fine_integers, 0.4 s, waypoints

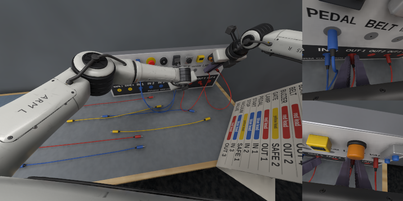R 699 -257 160, 53 13 -84, 25 -97 0, 12. L 666 -129 63, 65 -20 -73, 22 -87 43, 11. Base. Head 6 50. Camera 146 8 507, 65 7 -76, 10 -99 0
69852,-25653,15991,-29239,-3641,-8637,1161,66643,-12884,6306,25908,5178,9158,1130,0,0,0,1008,8639

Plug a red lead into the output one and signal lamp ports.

70014,-25667,15998,-29219,-3623,-8724,0,66836,-12870,6307,25873,5167,9216,0,11,3,4,1014,8639
